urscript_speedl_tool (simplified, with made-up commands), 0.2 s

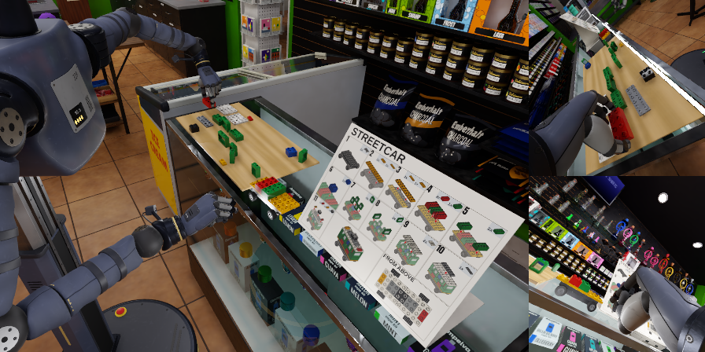R -77 601 696, 77 50 39, 45 -87 22, 0, tips 21 44 80, 18 47 124, 6 43 74, -10 40 66, -22 39 60. L -230 609 1400, 0 100 0, -54 0 84, 37, tips 15 -11 125, 15 -82 126, 6 -44 66, -9 -41 59, -21 -40 54. Base. Camera 674, 0 58 82, 100 0 0

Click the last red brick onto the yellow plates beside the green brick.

right: speedl(in_tool([0.000, 0.000, 0.000, 0.00, 0.00, 0.00]), a=5)
right: rq_move(255)
right: set_thumb([0.000, 0.000, 0.000])
right: set_index([0.000, 0.000, 0.000])
right: set_middle([0.000, 0.000, 0.000])
right: set_ring([0.000, 0.000, 0.000])
right: set_little([0.000, 0.000, 0.000])
left: speedl(in_tool([-0.001, 0.002, -0.019, 0.00, 0.00, 0.00]), a=5)
left: rq_move(193)
left: set_thumb([0.002, -0.007, -0.002])
left: set_index([0.001, 0.008, -0.002])
left: set_middle([0.000, 0.000, 0.008])
left: set_ring([-0.005, -0.004, 0.003])
left: set_little([0.000, 0.000, 0.000])
set_base([0.000, 0.000, 0.00])
